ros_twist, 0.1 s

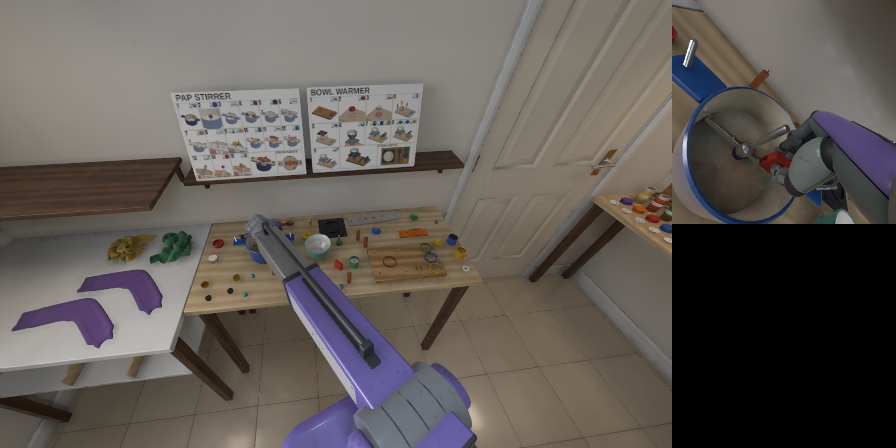R 844 49 67, -3 -16 -99, 95 -32 2, 9, tips 16 35 121, 24 59 122, 7 59 122, -8 28 64, -17 31 56. Base. Camera 31 136 892, 66 -31 -69, -43 -90 0

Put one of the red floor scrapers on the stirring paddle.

twist: {linear: {x: -0.002, y: -0.001, z: -0.005}, angular: {x: -0.02, y: -0.03, z: 0.03}}
gripper: {position: 0.000}
thumb: {thumb_x: 0.000, thumb_y: 0.000, thumb_z: 0.000}
index: {index_x: 0.000, index_y: 0.000, index_z: 0.000}
middle: {middle_x: 0.000, middle_y: 0.000, middle_z: 0.000}
ring: {ring_x: 0.000, ring_y: 0.000, ring_z: 0.000}
little: {little_x: 0.000, little_y: 0.000, little_z: 0.000}
cmd_vel: {linear: {x: 0.000, y: 0.000}, angular: {z: 0.00}}
